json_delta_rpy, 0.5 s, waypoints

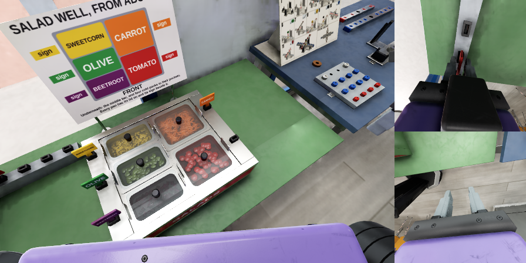R 338 -471 1063, 0 0 -100, 50 -87 0, 40. L 347 619 883, 0 0 -100, -88 -47 0, 22. Base. Head -4 58. Camera 119 -5 1429, 53 -4 -85, -7 -100 0

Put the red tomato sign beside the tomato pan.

{"right": {"position": {"x": 0.2, "y": -0.3, "z": -0.2}}, "left": {"position": {"x": 0.5, "y": -0.8, "z": -8.5}, "rotation": {"roll": 0.0, "pitch": -0.2, "yaw": 0.0}}, "head": {"pan": 0.0, "tilt": -0.1}}
